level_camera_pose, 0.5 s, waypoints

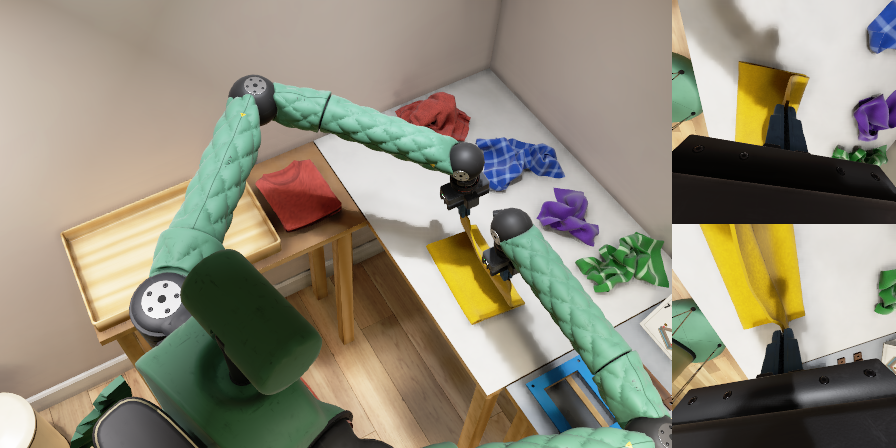R 352 1466 874, 11 99 5, 91 -12 38, 3. L 272 1465 1060, 11 99 5, 92 -12 38, 3. Base. Camera 1620, -3 82 57, 100 4 0
R588867468511599505591488538003 L568866515511599505592488538003 B500500500

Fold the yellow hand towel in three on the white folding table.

R601862474501600501592499539001 L582862520500600500592500538000
